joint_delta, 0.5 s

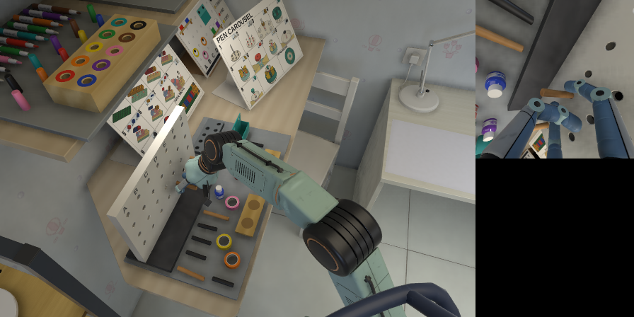R joints 18 15 80 25 49 -42, 610 -122 97, 49 12 -87, 85 19 50, 38, tips 0 29 102, 23 13 147, -23 13 147. Torso joints 117. Camera 155 264 938, 36 -51 -78, -84 -53 -4

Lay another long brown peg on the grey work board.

R500499502501497499486t500500499i489494500m511494500
